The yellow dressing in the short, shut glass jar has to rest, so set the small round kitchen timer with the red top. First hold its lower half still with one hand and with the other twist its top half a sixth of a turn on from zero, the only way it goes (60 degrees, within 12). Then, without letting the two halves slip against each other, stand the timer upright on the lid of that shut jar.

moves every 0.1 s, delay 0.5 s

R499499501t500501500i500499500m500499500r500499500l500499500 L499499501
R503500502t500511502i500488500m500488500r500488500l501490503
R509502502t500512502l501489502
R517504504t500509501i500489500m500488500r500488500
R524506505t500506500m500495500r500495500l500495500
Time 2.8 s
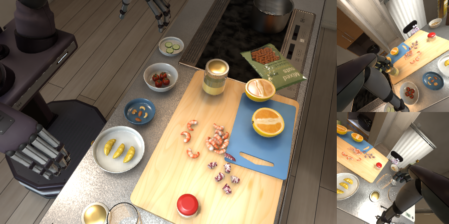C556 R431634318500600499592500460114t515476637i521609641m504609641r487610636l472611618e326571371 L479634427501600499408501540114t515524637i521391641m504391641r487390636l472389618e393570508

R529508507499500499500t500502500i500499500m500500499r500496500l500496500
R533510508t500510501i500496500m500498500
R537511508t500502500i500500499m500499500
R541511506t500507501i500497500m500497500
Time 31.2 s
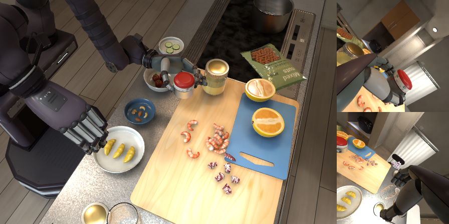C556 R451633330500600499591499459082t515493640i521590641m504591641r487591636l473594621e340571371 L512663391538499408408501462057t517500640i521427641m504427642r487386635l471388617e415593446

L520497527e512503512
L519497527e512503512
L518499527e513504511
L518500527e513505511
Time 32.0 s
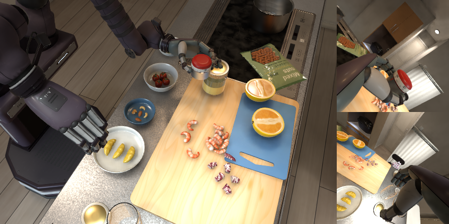C556 R451633330500600499591499459082t515493640i521590641m504591641r487591636l473594621e340571371 L526662409538499408408501462057t517500640i521427641m504427642r487386635l471388617e423594455

L519507525e516513509
L518508523e515513508
L515510520e514514506
L512512516500500501500e513514504
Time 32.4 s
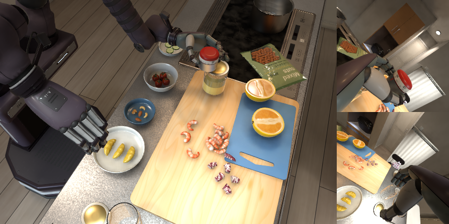C556 R451633330500600499591499459082t515493640i521590641m504591641r487591636l473594621e340571371 L533662418538499408408501461057t517500640i521427641m504427642r487386635l471388617e428596459

L509515512
L506516509
L504515506
L502515504
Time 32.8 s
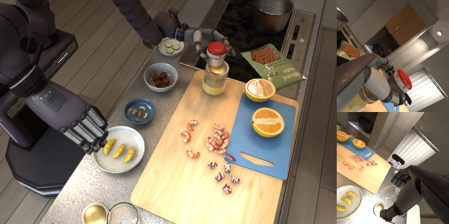C556 R451633330500600499591499459082t515493640i521590641m504591641r487591636l473594621e340571371 L539665426538499408408501462057t517500640i521427641m504427642r487386635l471388617e433600462

L500513502
L499511501
L499507501
hold
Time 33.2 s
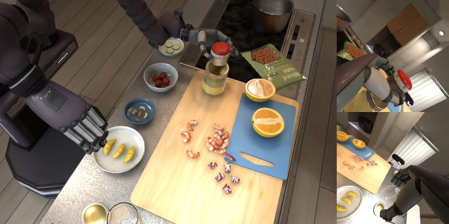C556 R451633330500600499591499459082t515493640i521590641m504591641r487591636l473594621e340571371 L543670431538500408408500462057t517500640i521427641m504427642r487386635l471388617e437605463

hold
L499498501
hold
hold
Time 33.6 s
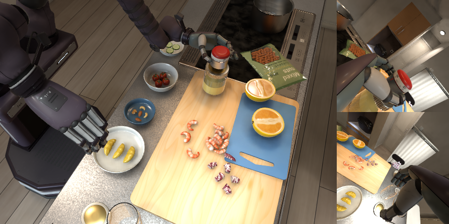C556 R451633330500600499591499459082t515493640i521590641m504591641r487591636l473594621e340571371 L544675432538500408408500462057t517500640i521427641m504427642r487386635l471388617e440608463

L499500500
L499503500
L499504499
L500505500
L500504499
L500504500
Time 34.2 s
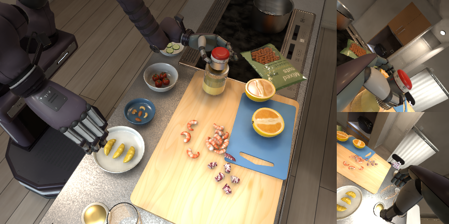C556 R451633330500600499591499459082t515493640i521590641m504591641r487591636l473594621e340571371 L544676432538500408408500462057t517500640i521427641m504427642r487386635l471388617e440609463

L499503499
L499502500
hold
hold
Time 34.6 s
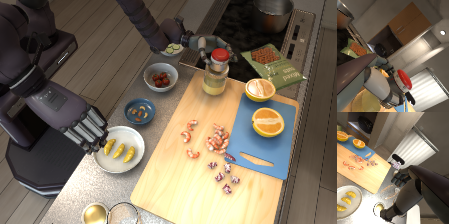C556 R451633330500600499591499459082t515493640i521590641m504591641r487591636l473594621e340571371 L544678432538500408408500462057t517500640i521427641m504427642r487386635l471388617e441610463

hold
Lt497507501i500488501m500490501
Lt496506501i499487501m500487502
Lt495504501i498487501m501487502
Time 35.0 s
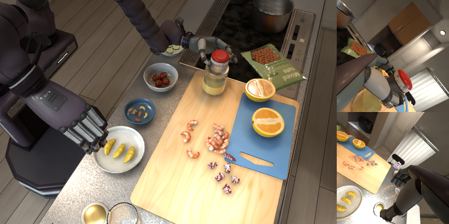C556 R451633330500600499591499459082t515493640i521590641m504591641r487591636l473594621e340571371 L544679431538499408408500462057t517500640i522427641m504427642r487386635l471388617e441611463

R499499501 Lt497512499i499487500m500487502
Lt499513498i500487500m500487501
Lt500513497i501487499m500489499
Lt500509497i501487498m500492498
Li500489499m500492498
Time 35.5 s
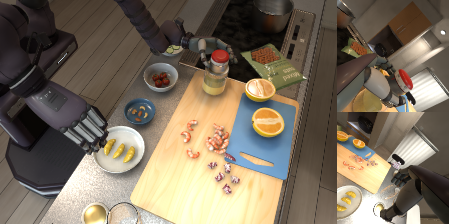C556 R451633330500600499591499459082t515493640i521590641m504591641r487591636l473594621e340571371 L544679431538500408408500462074t514505641i521416642m504417643r487386635l471388617e441611463

Li500493499m500491498
Lm500492498
hold
hold
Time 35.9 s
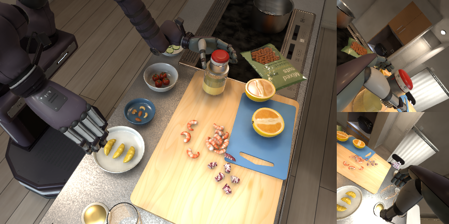C556 R451633330500600499591499459082t515493640i521590641m504591641r487591636l473594621e340571371 L544679431538500408408500462103t512519639i521400642m504402644r487386635l471388617e441611463

L498498504
L496497509e500499500
L494496515
L492496519
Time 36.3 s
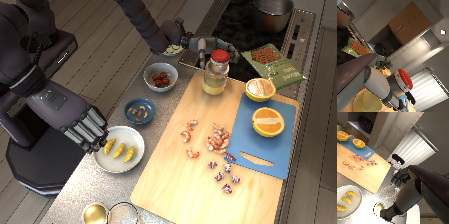C556 R451633330500600499591499459082t515493640i521590641m504591641r487591636l473594621e340571371 L544679431538500408408500462114t512524637i521391641m504393642r487386635l471388617e441611463

L491494522
L490492524
L489489526
L488487527
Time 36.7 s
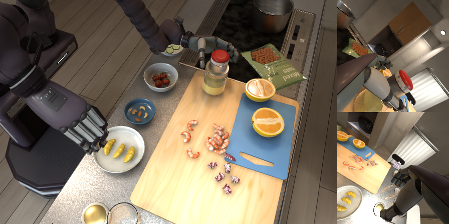C556 R451633330500600499591499459082t515493640i521590641m504591641r487591636l473594621e340571371 L544679433538500408408500462114t512524637i521391641m504391641r487386635l471388617e441611463

L488484527500500499500
L488481527e493485512
L489478526
L489476525
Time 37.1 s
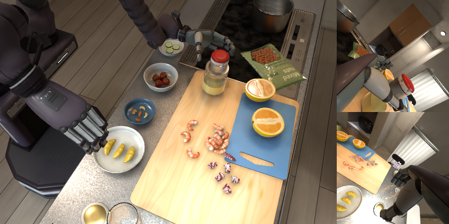C556 R451633330500600499591499459082t515493640i521590641m504591641r487591636l473594621e340571371 L541677440539500408408500461114t512524637i521391641m504391641r487386635l471388617e441608466

L490475522
L490475521
L491476520
L492476519
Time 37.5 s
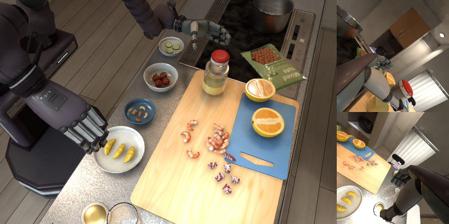C556 R451633330500600499591499459082t515493640i521590641m504591641r487591636l473594621e340571371 L537672449539499408408501461114t512524637i521391641m504391641r487386635l471388617e439603471

L493478516e489487510
L494480514
L494483511
L496486509
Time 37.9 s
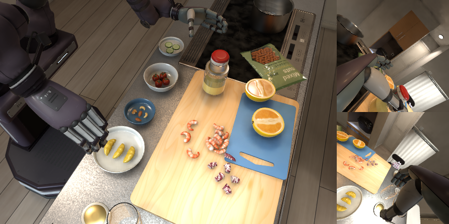C556 R451633330500600499591499459082t515493640i521590641m504591641r487591636l473594621e340571371 L533664457539499408408501461114t512524637i521391641m504391641r487386635l471388617e435596476

L497491506
hold
hold
hold
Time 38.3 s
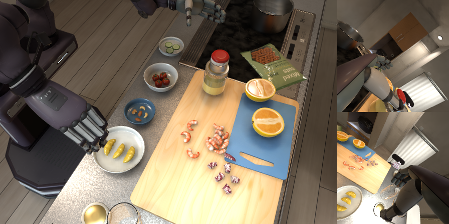C556 R451633330500600499591499459082t515493640i521590641m504591641r487591636l473594621e340571371 L531657462539500408408501461114t512524637i521391641m504391641r487386635l471388617e430591480

hold
hold
hold
hold
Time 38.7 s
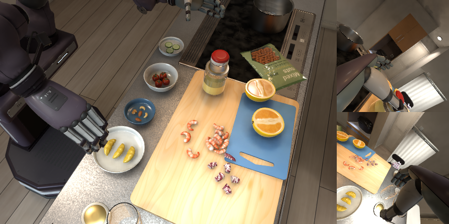C556 R451633330500600499591499459082t515493640i521590641m504591641r487591636l473594621e340571371 L531654464539499408408501461114t512524637i521391641m504391641r487386635l471388617e428588482

hold
hold
hold
hold
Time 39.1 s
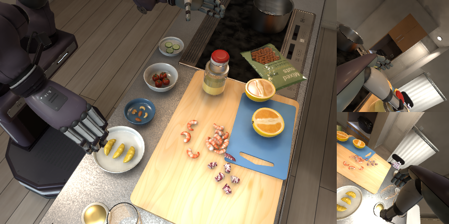C556 R451633330500600499591499459082t515493640i521590641m504591641r487591636l473594621e340571371 L531654464539499408408501461114t512524637i521391641m504391641r487386635l471388617e428588482

hold
hold
hold
hold
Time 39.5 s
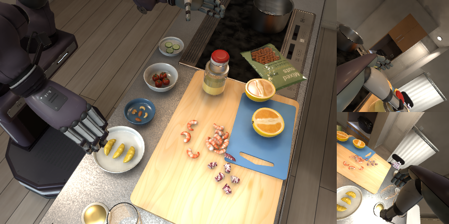C556 R451633330500600499591499459082t515493640i521590641m504591641r487591636l473594621e340571371 L531654464539499408408501461114t512524637i521391641m504391641r487386635l471388617e428588482

done
